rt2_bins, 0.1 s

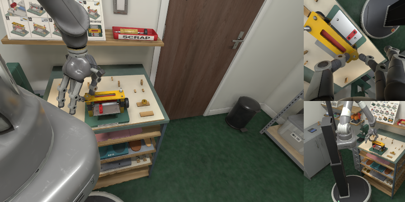R 390 214 955, 0 0 -100, -100 6 0, 26, tips 0 -26 176, 30 95 176, 0 23 178, -30 95 176. Base. Camera 65 -191 1374, 70 26 -66, 45 -88 13

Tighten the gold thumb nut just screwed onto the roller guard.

0 128 128 128 128 128 165 203 128 127 128 128 128 128 128 130 128 128 128 128 128 128 128
